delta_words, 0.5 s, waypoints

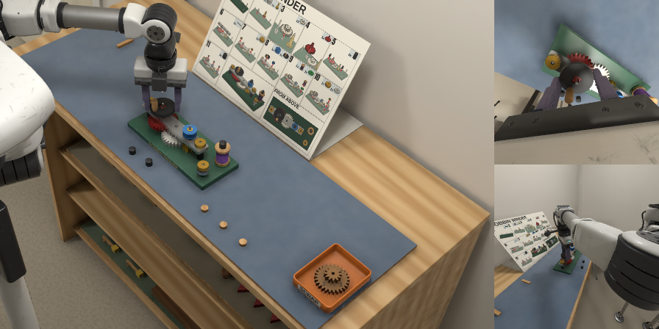R -133 1144 1277, 0 100 0, 100 0 -4, 57. Base. Camera 1235, 4 72 69, 100 -5 0

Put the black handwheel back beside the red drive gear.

R down 4 tipaway 0 open 14 B500500500
